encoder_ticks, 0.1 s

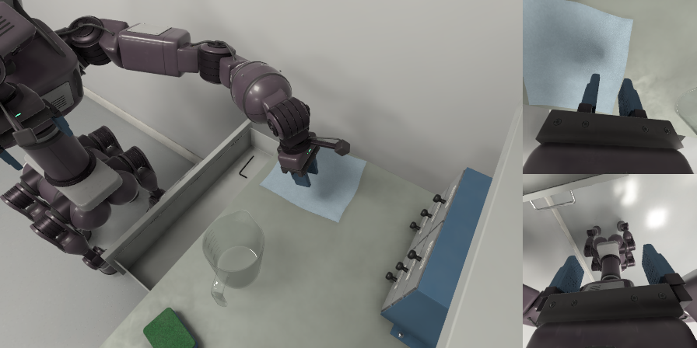R joints 119 55 -41 122 -65 115 -79, 523 -84 1136, 0 0 -100, 0 -100 0, 94. L joints 108 52 -53 58 65 -86 32, 934 265 975, 33 7 -94, 10 -99 -4, 32. Torso joints 103. Camera 1100 -144 1565, -35 47 -81, 81 59 -1
3400,2677,1579,3442,1311,3359,1152,94,3273,2634,1450,2702,2786,1064,2414,32,103

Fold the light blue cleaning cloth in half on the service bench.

3400,2677,1579,3442,1312,3358,1153,94,3299,2557,1437,2560,2745,1135,2368,32,103
